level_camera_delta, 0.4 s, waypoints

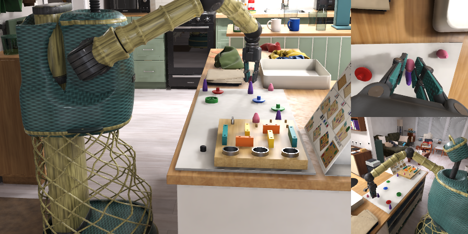R 357 488 2180, 0 100 0, 90 0 -43, 22. Base. Camera 562, -1 30 95, 100 2 0

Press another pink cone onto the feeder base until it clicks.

R498465477500501500478 B500500500
